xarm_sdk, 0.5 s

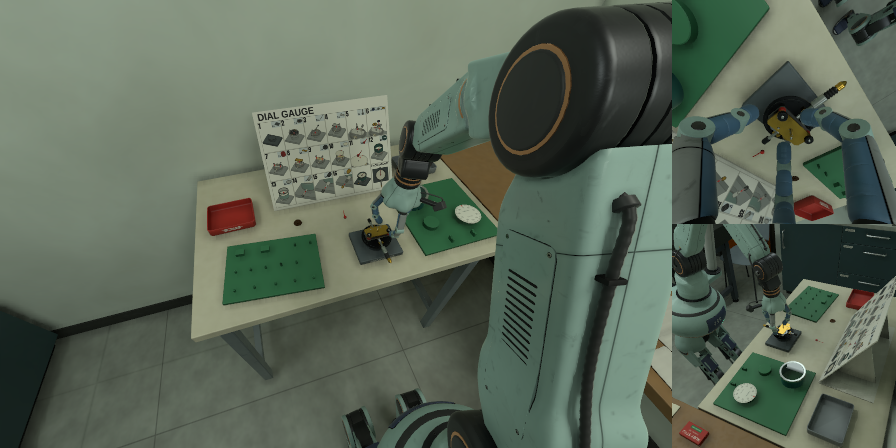R 445 -87 103, 3 8 -100, -30 95 7, 48, tips 0 -39 146, 25 14 147, -25 14 147. Base. Head -17 50. Camera 47 187 649, 62 -19 -77, -29 -96 0
arm.set_servo_cartesian([445.4, -87.0, 102.8, 176.1, 3.0, -162.7])
arm.set_gripper_position(289)
arm.move_thumb(0.0, -38.8, 146.5)
arm.move_index(24.8, 14.3, 146.9)
arm.move_middle(-25.2, 14.5, 146.9)
base.move(0.0, 0.0, 0.0)
head.move(-17.0, 49.9)

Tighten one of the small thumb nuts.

arm.set_servo_cartesian([445.1, -87.0, 103.0, 176.1, 3.0, -162.7])
arm.set_gripper_position(121)
arm.move_thumb(0.0, -20.7, 145.5)
arm.move_index(12.8, 7.3, 144.4)
arm.move_middle(-13.1, 7.4, 144.4)
base.move(-0.1, 0.0, 0.0)
